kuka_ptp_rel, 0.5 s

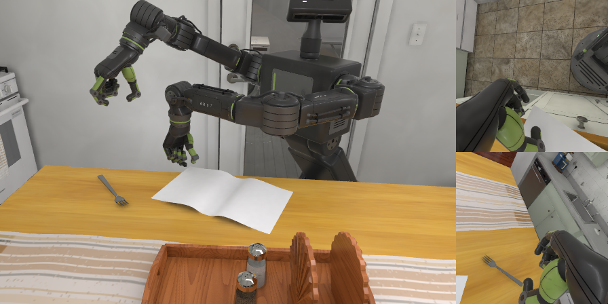R joints 117 19 -97 63 -94 76 -135, 637 -103 235, 0 1 -100, 100 0 0, 28, tips 16 17 107, 16 77 107, 6 44 74, -10 40 66, -21 39 59. L joints 91 -5 -90 70 92 -87 -20, 443 -84 8, 5 55 -83, 6 83 55, 29, tips 16 -17 107, 16 -78 108, 6 -43 74, -10 -40 66, -21 -39 60. Torso joints 389. Camera 987 690 514, -60 -67 -44, -75 66 3

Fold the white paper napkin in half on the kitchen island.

R: PTP_REL {A1 0.02, A2 0.20, A3 0.01, A4 0.19, A5 0.00, A6 -0.02, A7 0.02}
R: GRIP(28.7)
L: PTP_REL {A1 -0.23, A2 -0.23, A3 -0.16, A4 -0.21, A5 -0.20, A6 0.18, A7 0.00}
L: GRIP(29.4)
